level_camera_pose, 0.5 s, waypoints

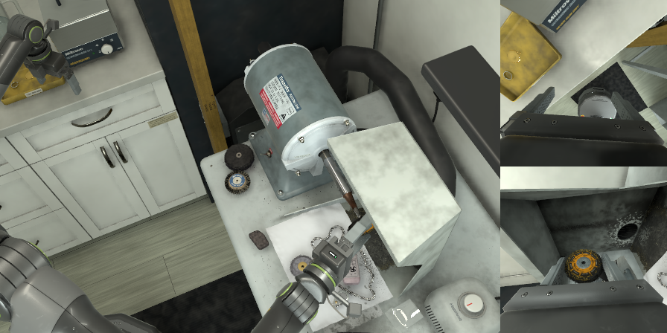R 122 1051 470, 69 4 72, -4 100 -2, 69. L -653 1156 992, 0 100 0, 92 0 -40, 110. Camera 2151, -9 85 51, 99 10 0
R531763368569504572496600498069 L337789498500600500592500460110

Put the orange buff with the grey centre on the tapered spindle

R530763368569506573494600498083
